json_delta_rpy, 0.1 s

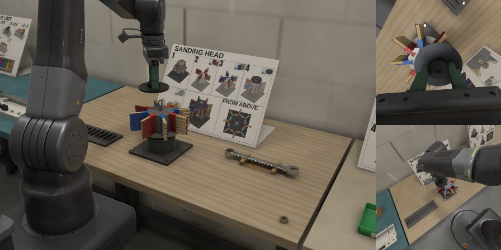R 533 62 217, 0 0 -100, 74 67 0, 39. Base. Camera -416 -582 603, 79 44 -42, 49 -87 1

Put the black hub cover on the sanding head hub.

{"arm": {"position": {"x": -8.0, "y": -13.0, "z": -3.9}, "grip": 0.00}}
